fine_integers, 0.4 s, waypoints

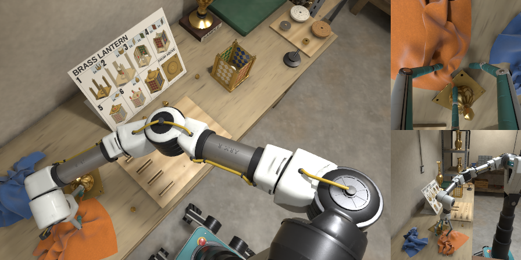R 566 152 800, 21 0 -98, 93 -31 20, 77, tips 0 -44 199, 40 23 200, -39 20 199. Base. Camera 231 21 1808, 16 -34 -93, -80 -60 9
56617,15213,80014,24357,17663,2526,7661,0,-4425,19887,3962,2261,19961,-3936,2020,19896,0,0,0

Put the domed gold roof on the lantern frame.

56838,14917,78535,24172,17448,2719,9999,0,-6392,19986,4098,2301,19960,-4875,3103,19983,2,-7,0
